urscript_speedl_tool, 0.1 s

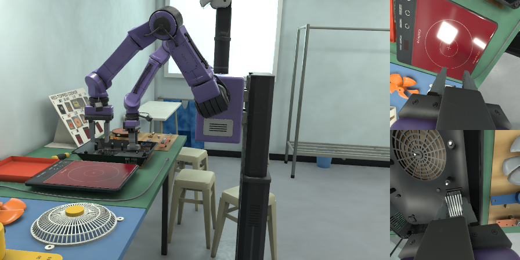R -284 464 1683, 5 99 -10, 11 9 99, 33. L -338 331 1269, 0 100 0, 100 0 6, 40. Base. Camera 510, 1 22 98, 100 -4 0

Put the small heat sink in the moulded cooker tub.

speedl(in_tool([0.007, 0.003, 0.004, 0.00, 0.00, 0.00]), a=5) # right
rq_move(255) # right
speedl(in_tool([0.000, 0.000, 0.000, 0.00, 0.00, 0.00]), a=5) # left
rq_move(147) # left
set_base([0.000, 0.000, 0.00])
